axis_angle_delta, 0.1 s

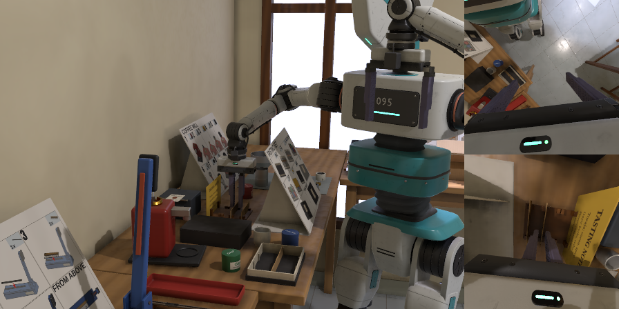R 208 -511 834, 0 0 -100, 50 -87 0, 18. L 345 142 1232, 0 0 -100, 0 100 0, 128. Base. Camera 1550 780 1457, -69 -68 -23, -70 71 1

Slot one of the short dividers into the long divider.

right position: 0.0 0.0 0.0; gripper: 0.0
left position: 0.0 0.0 0.0
